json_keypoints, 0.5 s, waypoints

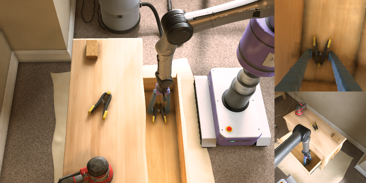R 151 -575 416, 0 0 -100, 0 -100 0, 82. Camera 1105 -775 2458, -47 3 -88, 3 100 2
{"arm": {"points": [151.0, -574.9, 535.8, 151.0, -523.4, 416.0, 150.9, -625.7, 415.6]}}

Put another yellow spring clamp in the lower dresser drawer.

{"arm": {"points": [154.8, -572.4, 716.3, 154.9, -520.8, 596.4, 154.8, -623.2, 596.1]}}
